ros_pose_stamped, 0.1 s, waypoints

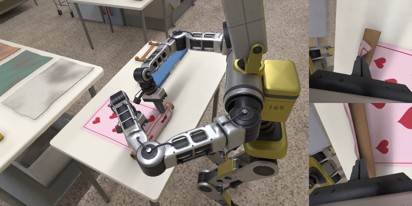R 379 22 893, -33 9 -94, 90 -25 -34, 2. L 423 179 891, -34 9 -94, 90 -25 -35, 2. Base. Camera 137 688 1668, 27 -65 -71, -96 -25 -13
right_pose: {position: {x: 0.3793, y: 0.0222, z: 0.8928}, orientation: {x: -0.784, y: -0.596, z: 0.107, w: 0.138}}
right_gripper: {position: 0.0020}
left_pose: {position: {x: 0.4229, y: 0.1794, z: 0.8914}, orientation: {x: -0.784, y: -0.594, z: 0.110, w: 0.142}}
left_gripper: {position: 0.0021}
base: {forward: 0.0000, left: 0.0000, turn_left: 0.000}

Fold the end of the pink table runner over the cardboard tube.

right_pose: {position: {x: 0.3951, y: 0.0178, z: 0.8905}, orientation: {x: -0.774, y: -0.590, z: 0.140, w: 0.183}}
right_gripper: {position: 0.0000}
left_pose: {position: {x: 0.4399, y: 0.1744, z: 0.8905}, orientation: {x: -0.775, y: -0.588, z: 0.141, w: 0.184}}
left_gripper: {position: 0.0000}
base: {forward: -0.0003, left: 0.0000, turn_left: 0.000}
